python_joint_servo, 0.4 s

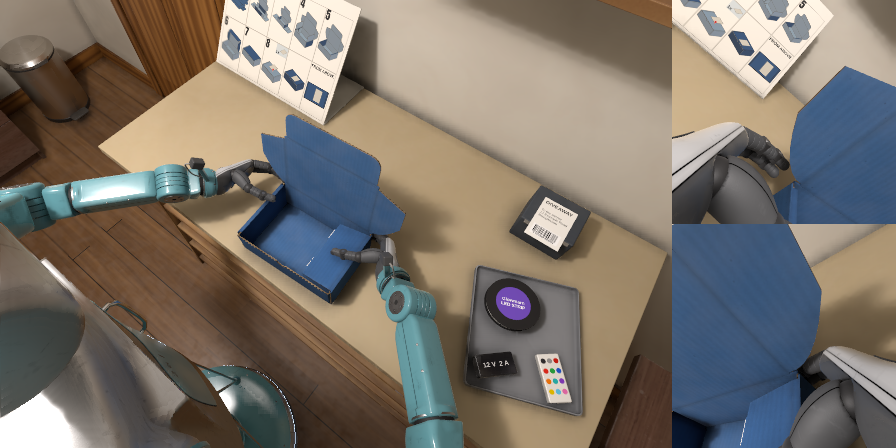R joints 51 43 -64 90 92 -27 58, 539 -76 55, -13 94 -32, 92 -1 -40, 84, tips 15 -3 124, 21 96 125, 4 96 125. L joints 25 46 -41 107 28 -21 116, 539 136 76, 31 -93 -21, -88 -36 31, 67, tips 14 -7 125, 21 -88 126, 4 -90 125. Torso joints 291. Base. Camera 207 -287 833, 39 29 -87, 61 -79 1
right.servo_j([0.897, 0.746, -1.123, 1.567, 1.602, -0.466, 1.016])
right.gripper.move(0.084)
right.move_thumb(0.015, -0.003, 0.124)
right.move_index(0.021, 0.096, 0.125)
right.move_middle(0.004, 0.096, 0.125)
left.servo_j([0.433, 0.798, -0.708, 1.872, 0.488, -0.360, 2.024])
left.gripper.move(0.067)
left.move_thumb(0.014, -0.007, 0.125)
left.move_index(0.021, -0.088, 0.126)
left.move_middle(0.004, -0.090, 0.125)
torso.move(0.291)
base.move(0.000, 0.000, 0.000)

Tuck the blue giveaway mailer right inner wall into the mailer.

right.servo_j([0.893, 0.746, -1.120, 1.561, 1.612, -0.467, 0.998])
right.move_thumb(0.010, -0.003, 0.124)
left.servo_j([0.306, 1.000, -0.657, 2.084, 0.432, -0.300, 2.066])
left.gripper.move(0.064)
left.move_thumb(0.015, -0.006, 0.125)
left.move_middle(0.003, -0.088, 0.125)
torso.move(0.290)
